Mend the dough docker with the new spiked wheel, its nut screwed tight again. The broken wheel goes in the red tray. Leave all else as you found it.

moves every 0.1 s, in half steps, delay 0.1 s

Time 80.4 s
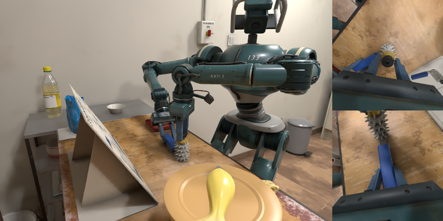C519 R503602447521577439406500467034e477542552 L512582418500600500441500420040e583523391

L500500500500606500500e498504501
L500500500500608500500
L500498500500608500500
L500500500500606500500e500500500
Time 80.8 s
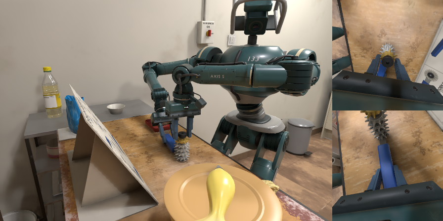C519 R503602447521577439406500467034e477543552 L513582418500600500401500483040e583525391

L500500500500606500500
L500500500500606500500
L500500500500606500500
L500502500500606500500e502502499
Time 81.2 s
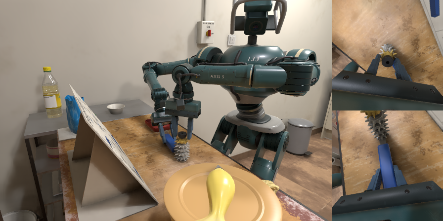C519 R503602447521577439406500467034e477543552 L513582418500600500417500556040e583526391

L500500500500602500500
L500500500500598500500
L500500500500588500500
L500500500500574500500e502498499
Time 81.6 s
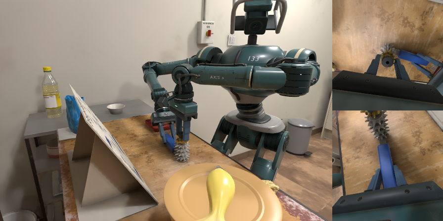C519 R503602447521577439406500467034e477542552 L513582418500600500475500597040e583527391

L500500500501558502500
L500500500501546502500
L501502502500532500500
L500500500500522500500
